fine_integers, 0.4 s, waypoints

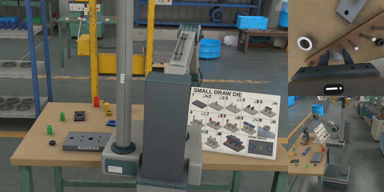R 632 -87 55, 0 0 -100, -31 -95 0, 43. Base. Camera -1068 -55 809, 92 13 -37, 15 -99 3
63154,-8682,5486,31009,-4932,-24,4265,0,0,0

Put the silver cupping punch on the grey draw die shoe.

63137,-8719,5890,31006,-4870,-37,2,16,-1,2
